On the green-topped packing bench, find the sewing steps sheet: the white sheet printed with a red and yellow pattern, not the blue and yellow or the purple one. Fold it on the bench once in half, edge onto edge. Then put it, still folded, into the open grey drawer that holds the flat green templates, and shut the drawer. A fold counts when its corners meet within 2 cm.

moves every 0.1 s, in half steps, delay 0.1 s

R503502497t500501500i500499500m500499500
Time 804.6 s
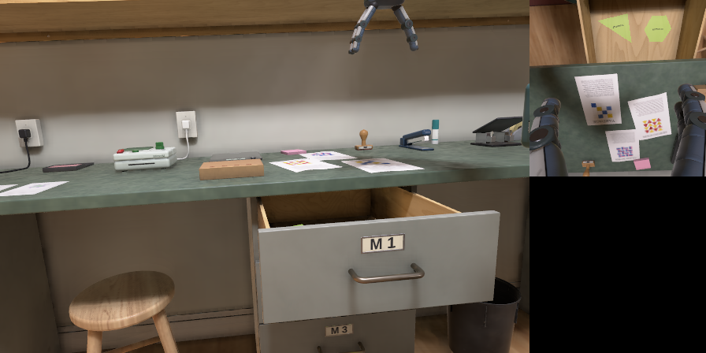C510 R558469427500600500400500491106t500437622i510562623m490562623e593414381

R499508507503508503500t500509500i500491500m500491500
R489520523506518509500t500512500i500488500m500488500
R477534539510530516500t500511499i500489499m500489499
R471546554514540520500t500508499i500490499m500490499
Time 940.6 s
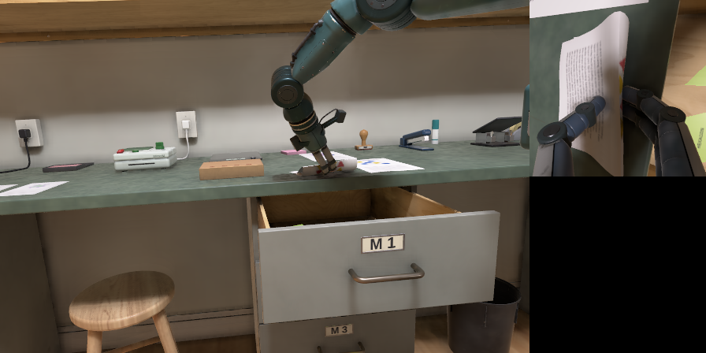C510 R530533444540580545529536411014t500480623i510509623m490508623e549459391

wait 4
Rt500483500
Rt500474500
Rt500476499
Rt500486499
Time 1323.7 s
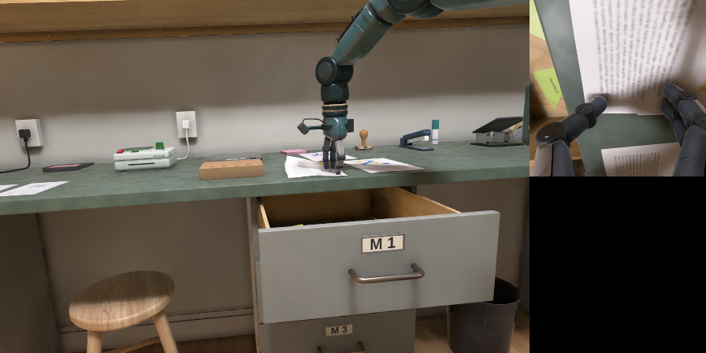C510 R537535450501600505491495599053t500483621i510550624m490550624e568451407

Ri500506500m500507499
Ri500506500m500507499
Ri500506499m500507499
Ri500506499m500506499
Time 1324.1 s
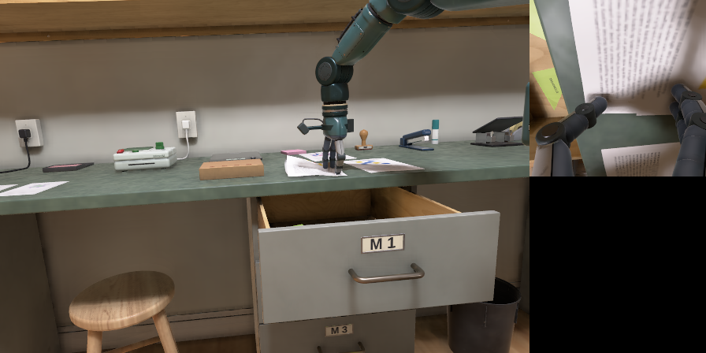C510 R537535450501600505491495599061t500483621i510557624m490559624e568451407

Ri500506498m500505499
Ri500505499
hold
hold
R503506500500502500500
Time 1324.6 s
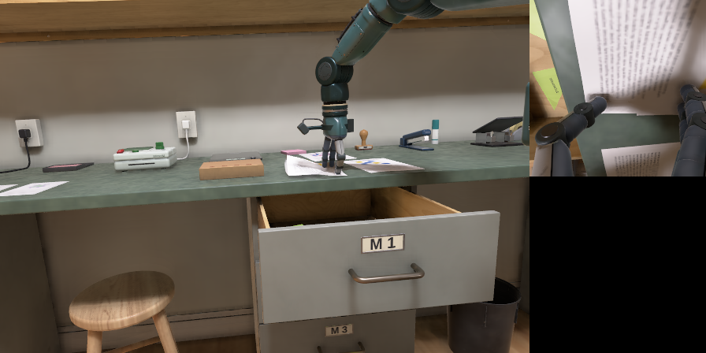C510 R537535450501600505491495599068t500482621i510564622m490565622e568451407

R503506500494502500500
R501504501490500499500
R501502501487500499500
R501500501487500499500
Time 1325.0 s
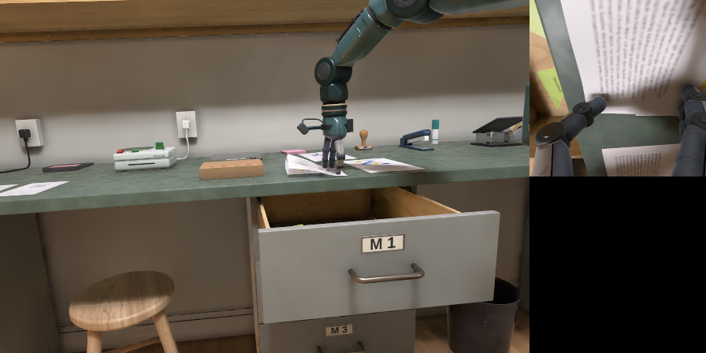C510 R537535450502600501491499600069t500482621i510565622m490565622e568454408

R503498500489500500500
R504498499489500500500
R503498497490500499500m500499500
hold
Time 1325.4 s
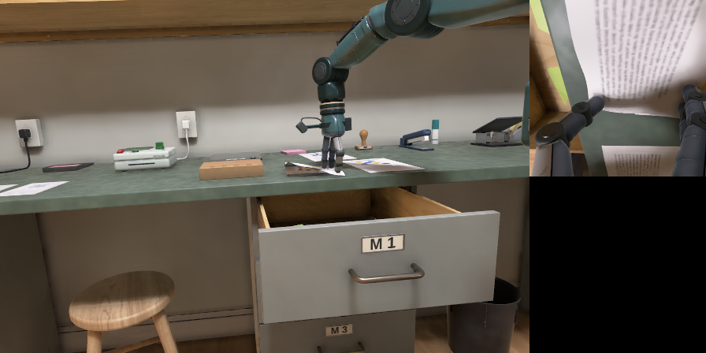C510 R537534451502600492491508599071t500480622i510565622m490565622e568460410

hold
hold
hold
hold
R503506497501500501500
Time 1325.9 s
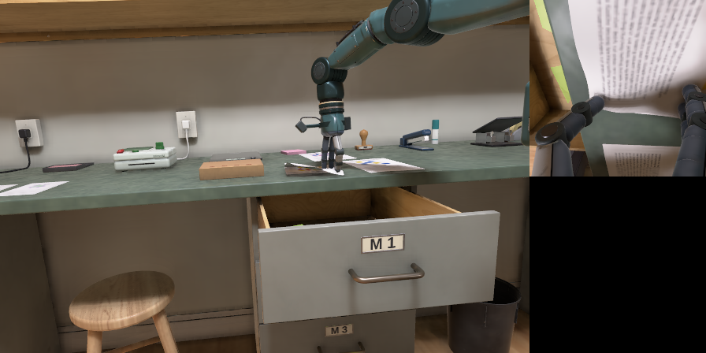C510 R537534451503599490491510599071t500480622i510566622m490565622e568463411

R504508496507500501500
R504510493508500500500
R504510493508500500500
R503510494
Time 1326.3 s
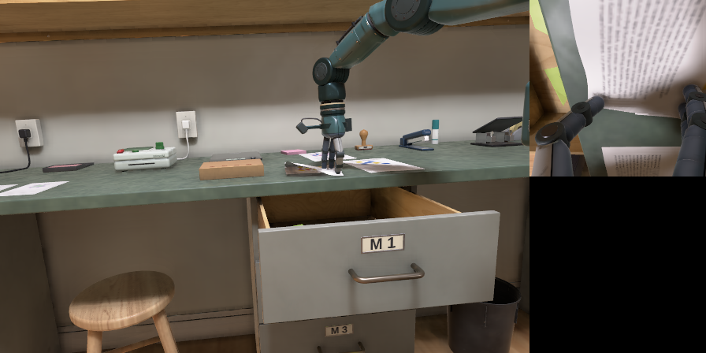C510 R537535450502600496491504600072t500480622i510566622m490565622e568458410

R503510494
R504508496497500500500
R503508497
hold
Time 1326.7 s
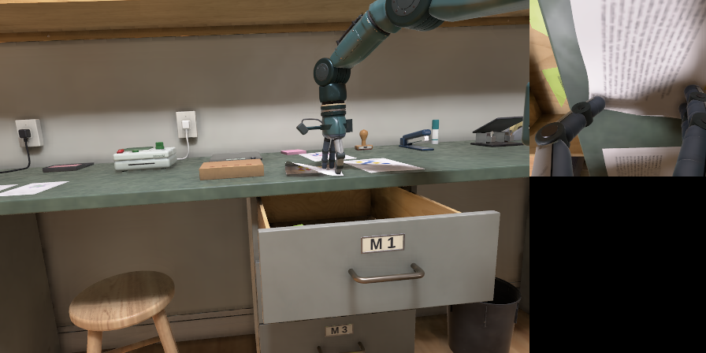C510 R537535450502600497491503600072t500481622i510567621m490566621e568456409

hold
Ri500495501m500494501
hold
Ri500494501m500493501
Ri500492502m500491502
Ri500491502m500491502
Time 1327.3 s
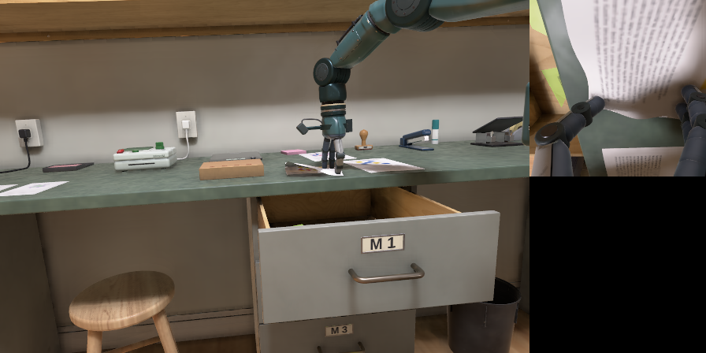C510 R537535450502600497491503600068t500480622i510563621m490561622e568456409

Ri500490502m500490502
Ri500490501m500490501
Ri500490501
hold
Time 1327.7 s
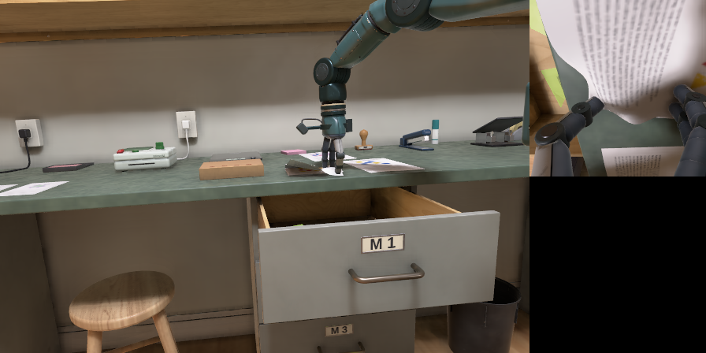C510 R537535450502600498491502600062t500480622i510557622m490555622e568456409

hold
hold
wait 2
Ri500483501m500485501
Ri500481501m500483501
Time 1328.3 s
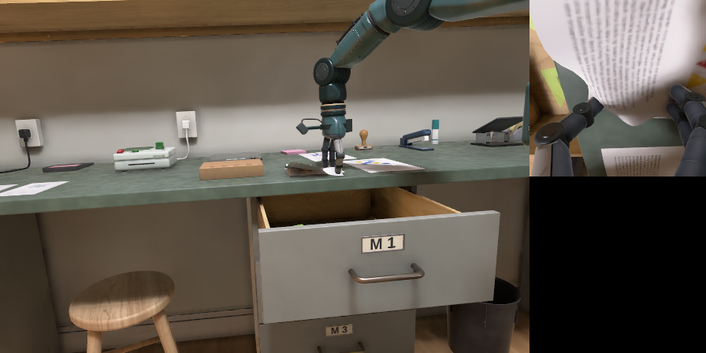C510 R537535450502600498491502600060t500480622i510554622m490554622e568456409

Ri500482501m500483501
hold
hold
hold
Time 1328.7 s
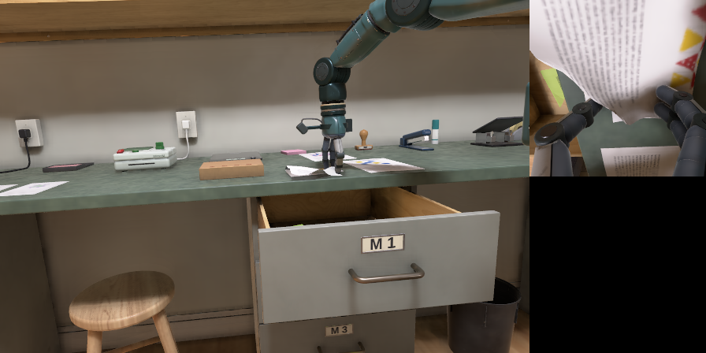C510 R537535450502600498491502600048t500479622i510541622m490541623e568456409

hold
hold
hold
hold
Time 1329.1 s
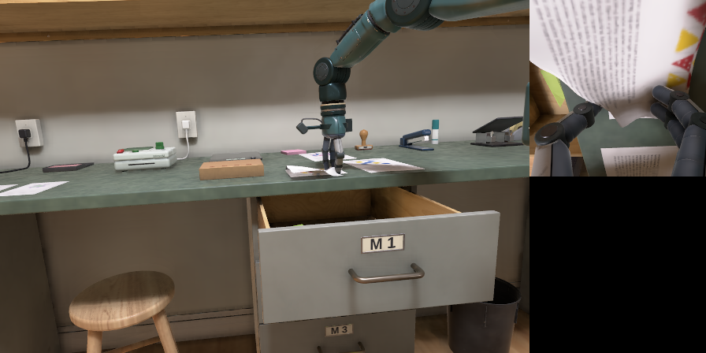C510 R537535450502600498491502600045t500479622i510538622m490538623e568456409

R504506493
R503498494497500500500
R503490497
R501482499501500501500
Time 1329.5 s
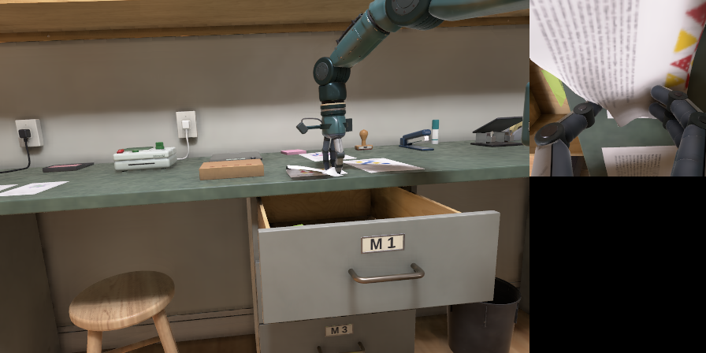C510 R537534450502600498491502600043t500479622i510537623m490536623e568456409

R497480497510500501500
R494484494516500501500
R494486494518500501500
R492486494523500503500
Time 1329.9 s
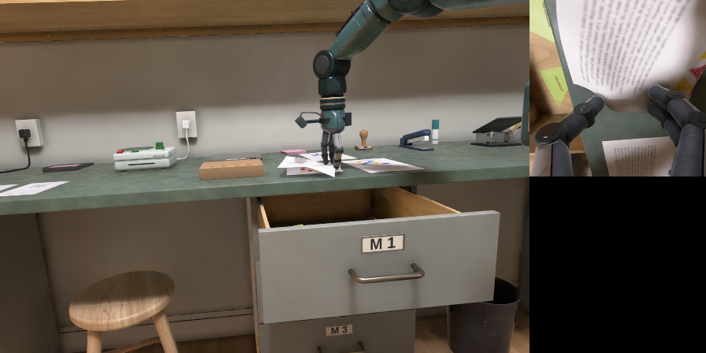C510 R536530450501600506491494599041t500480622i510535623m490535623e567448405

R489488494524500502500
R490488493524500502500
R503502497500500500500
hold
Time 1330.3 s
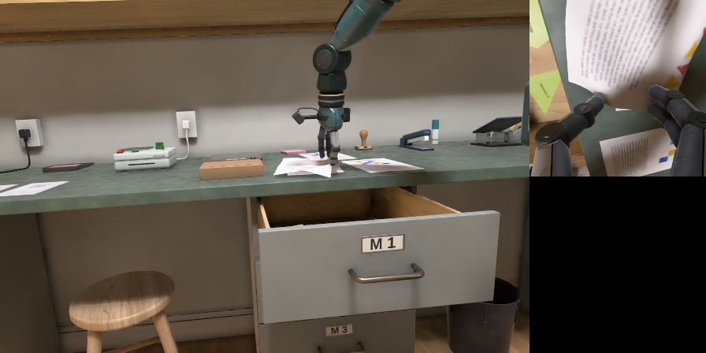C510 R534528450500598522491479597041t500480622i510535623m490535623e566442401

R504504501494500500500
hold
R503500497
hold
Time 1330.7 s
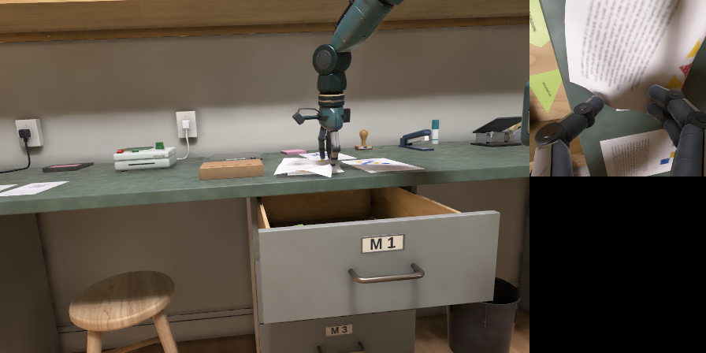C510 R534528450500599516491484598041t500480622i510535623m490535623e567444402

hold
R501500499503500500500
R500498497507500501500
R497494494510500501500
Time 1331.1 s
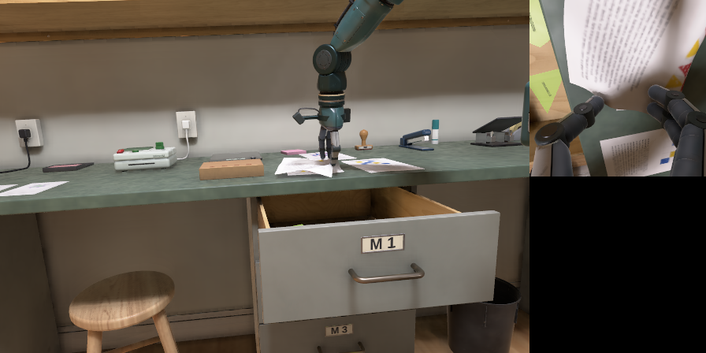C510 R534528450500599517491483598041t500480622i510535623m490535623e566443402

R494492494513500501500
R496494496513500501500
R497496497510500501500
R500498497
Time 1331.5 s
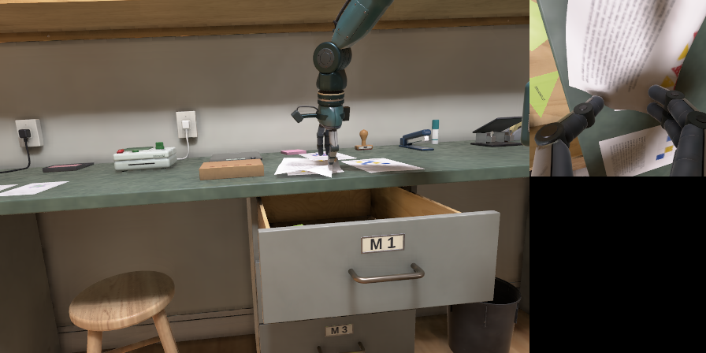C510 R533527449499597526491475596041t500480622i510535623m490535623e566440399

hold
hold
R506494500500480497500t500495500i500494500m500494500
R508488503501456493500t500482500i500502500m500502500
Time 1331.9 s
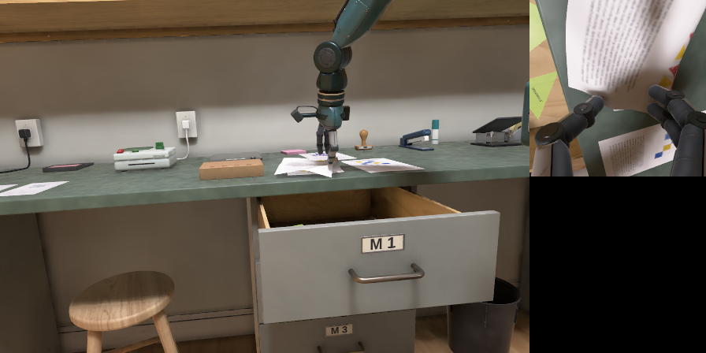C510 R533527449499596527491473596041t500480622i510535623m490535623e565440399

R516482504499436490500t500475500i500512500m500511500
R518480504497422489500t500472500i500521500m500521500
R521482507500416489500t500471500i500526500m500526500
R520486509501414490500t500480500
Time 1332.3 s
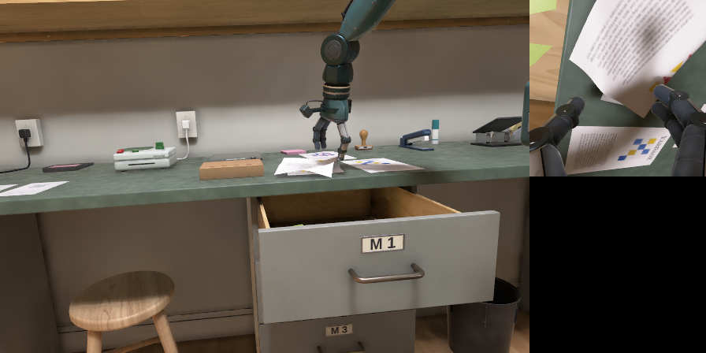C510 R535523450494597525448475582072t500457623i510543623m490543624e571437400

R518492507504414493500m500511499
R518494507508414497500t500497499i500503500
R518496507511412500500
R521500507510412501500
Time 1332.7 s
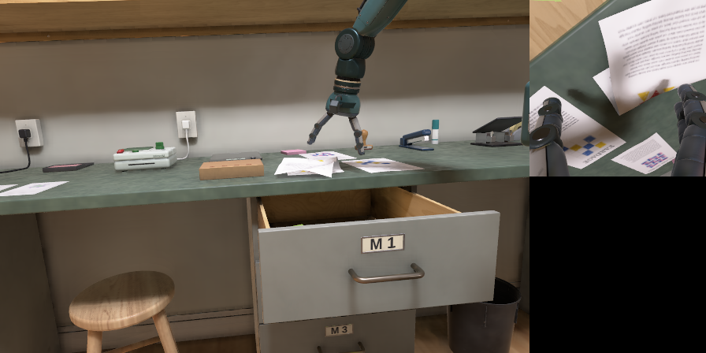C510 R539520452484596522408477532106t500437623i510562623m490563623e579434403

R523502509508414500500
R521504510510414501500
R520506511516414504500
R521508510518414507500
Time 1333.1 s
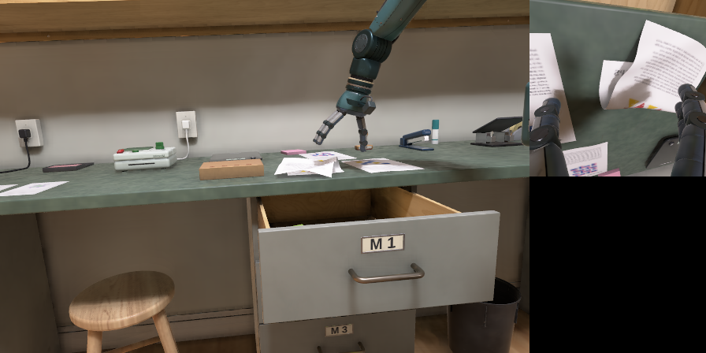C510 R543520455471595513409477467106t500437623i510563623m490563623e588436408

R523514509524418513500
R523518511530420521500
R523520511531420526500
R520522511530424524500e554560520
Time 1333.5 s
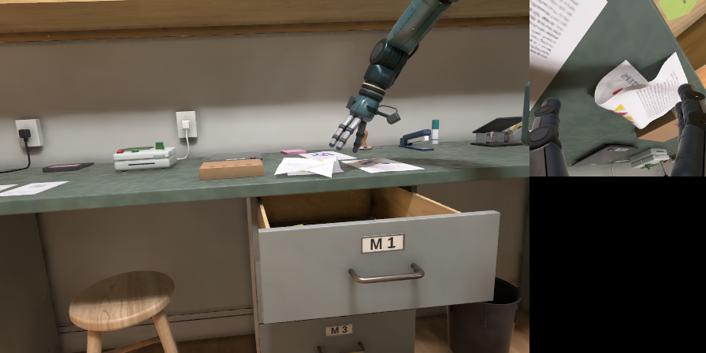C510 R547524457453588506456483412106t500437622i510563623m490563623e602445413

R514518509524440518500e549570507
R510514504518456516500e547588496
R508512503514466511500e538598493
R507510501511474509500
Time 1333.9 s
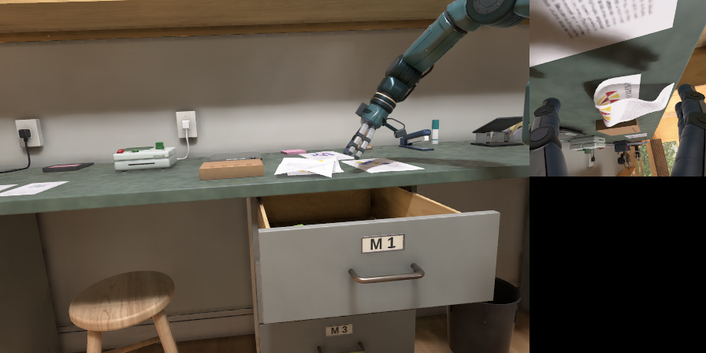C510 R550527459441581498497496400106t500437622i510563623m490563623e611464414

R504506501507482507500
R503502500e507538499
R503502500501498501500e503518500
hold
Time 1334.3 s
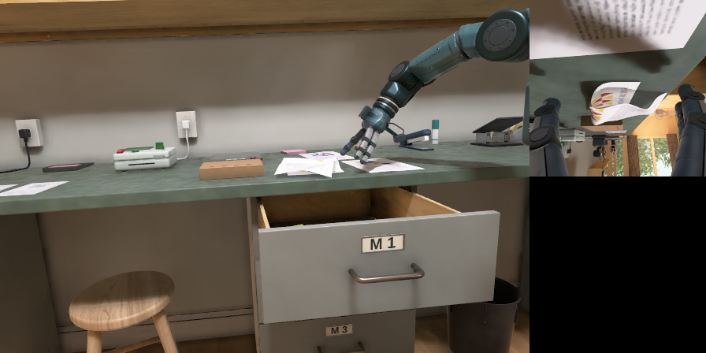C510 R550528459439579495508500400106t500437622i510563623m490563623e613473413

R501500499
hold
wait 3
R500500500
hold
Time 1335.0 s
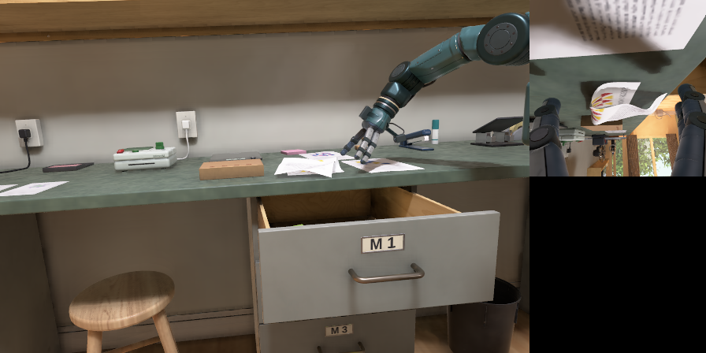C510 R550528459439579495509500400106t500437622i510563623m490563623e613474413

hold
hold
R501502499500502503500
R500504497500504506500
R499508496500508511500
